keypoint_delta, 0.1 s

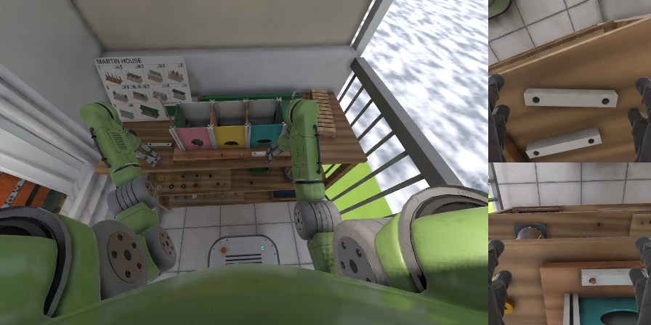R 177 603 377, 1 100 0, -100 1 -5, 126, tips 19 -74 147, 18 74 146, -18 74 146, -18 -74 147. L -464 629 395, 0 100 0, -95 0 32, 126, tips 19 74 147, 18 -74 147, -18 -74 147, -18 74 147. Base. Camera 676, 0 86 50, 100 0 0

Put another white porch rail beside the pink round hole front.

R500500500t500500500i500500500m500500501r500500500 L499501500t500500500i500500500m500500500r500500500 B500500500
